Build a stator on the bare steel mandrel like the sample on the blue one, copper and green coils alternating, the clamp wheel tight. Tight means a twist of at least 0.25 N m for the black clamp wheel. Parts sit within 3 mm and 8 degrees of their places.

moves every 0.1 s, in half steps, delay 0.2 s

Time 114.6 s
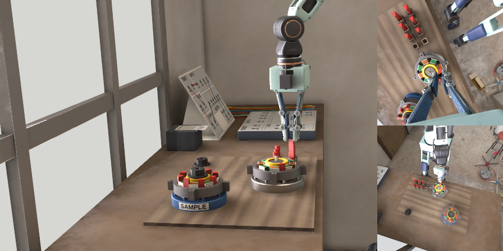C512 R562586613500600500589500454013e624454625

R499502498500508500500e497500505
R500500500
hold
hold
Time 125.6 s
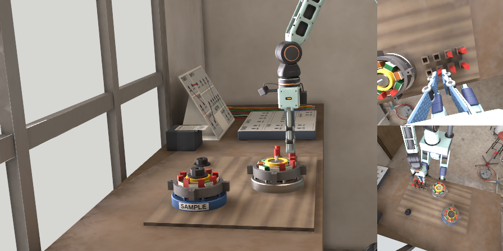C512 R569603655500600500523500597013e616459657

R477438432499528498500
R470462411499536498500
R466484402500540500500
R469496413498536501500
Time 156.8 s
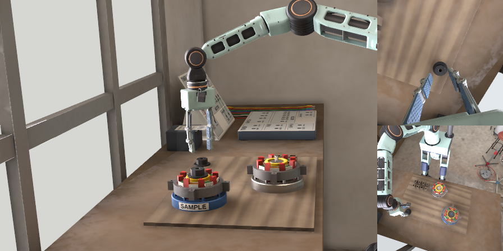C512 R501606682500600500408500461050e585509681

R501524496500498500500
R501536496
R499538498
R500530500
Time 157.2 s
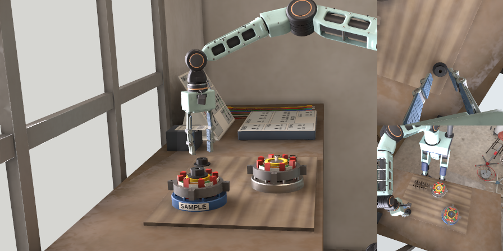C512 R501610681500600500408500460050e584511681

R498518501
hold
R500502500
R501500502500500500471
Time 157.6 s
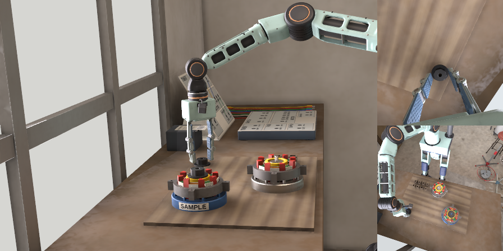C512 R501615681500600500408500460050e583514681

R501500502
hold
hold
hold
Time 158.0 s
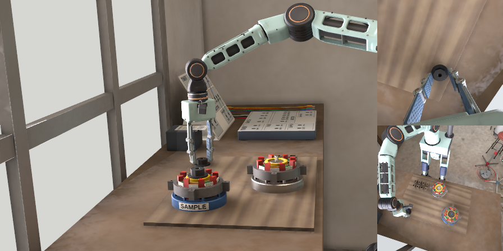C512 R501615681500600500408500460042e583514681

hold
hold
hold
R506482492500496500500
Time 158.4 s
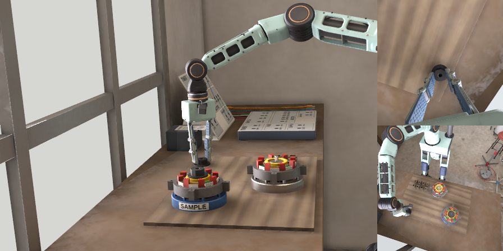C512 R501615681500600500408500460032e583514681

R514458483500490500500e518464509
R525428471500480500500
R535408458500470500500
R548408439500458500500
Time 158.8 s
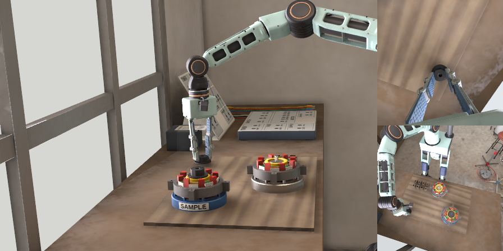C512 R503609679500600500411500455032e587506682

R559424425499448498500
R570454416499440496500
R579482409499436496500e536454501
R581496404499432498500e532464501
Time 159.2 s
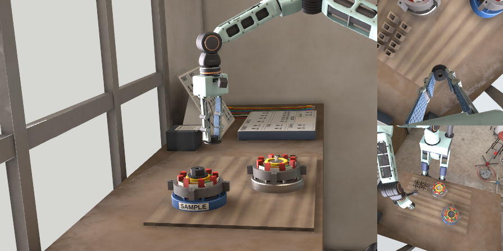C512 R512593667498600501427499432032e594491682

R580498400499430498500
R580498400499432498500
R579500404497434497500
R572502413497438497500
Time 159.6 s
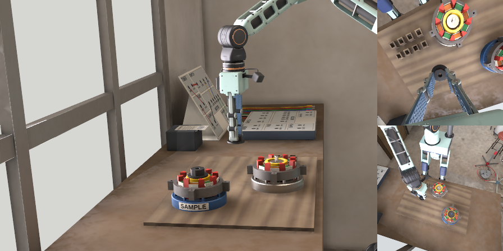C512 R529590646499600501469501405032e601482681

R565502419499444498500
R553502433499456498500
R543504449499466498500
R527508466497476499500
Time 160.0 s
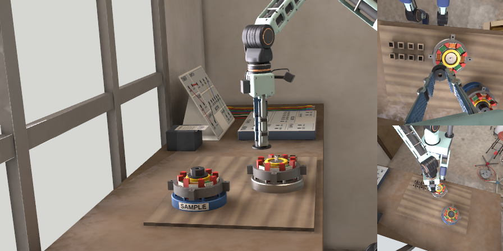C512 R545590626499600500516501401032e603477677

R517508480498486501500
R508504491500494500500
hold
R498500501499500498500
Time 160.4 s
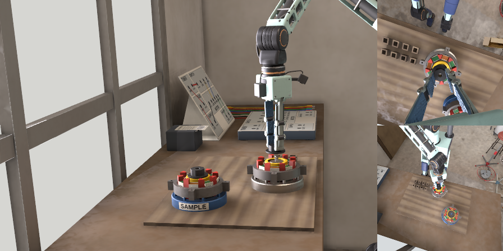C512 R552592618499600500535500406032e603477675

hold
hold
R500504500
R500510500
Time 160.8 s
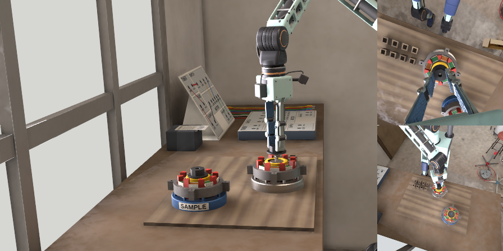C512 R552592618500600500535500407032e602477675

R500516500
R500520500e490512503
R500516500e491512505
R500512500
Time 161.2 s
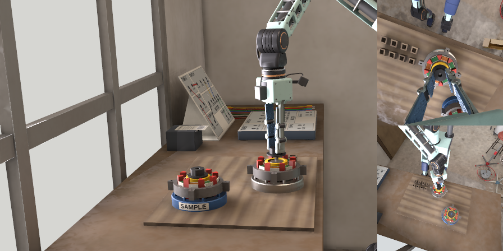C512 R552594618500600500535500406032e601479675

hold
hold
R501502502500518500500
R501502502500538500500
